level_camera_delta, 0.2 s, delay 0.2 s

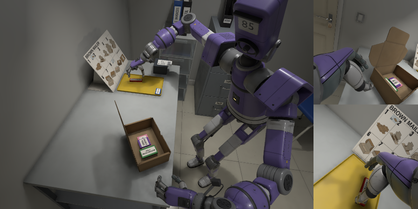R -116 721 1004, -1 100 0, -100 -1 -4, 85, tips 15 -3 124, 24 97 125, 7 96 125, -10 40 66. L 70 664 257, -26 59 76, 96 14 23, 40, tips 15 -19 125, 22 -75 125, 4 -74 125, -13 -75 122. Base. Camera 805, 3 71 70, 100 -4 0

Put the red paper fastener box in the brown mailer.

R494503540500502501501t500500500i500500500m500500500r500500499 L500500500500500500501t500500500i500500500m500501500 B500500500
